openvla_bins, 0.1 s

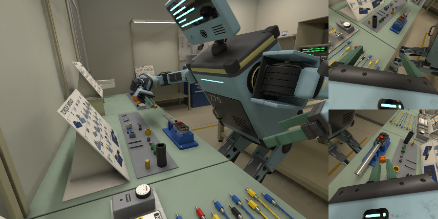R -61 -21 921, 54 63 -56, -64 -12 -76, 16. L 263 52 382, -54 41 74, 72 -23 65, 110. Base. Camera 368, -6 -96 -28

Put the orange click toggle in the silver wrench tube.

130 128 136 128 138 121 30 128 128 128 128 128 128 255 128 128 128
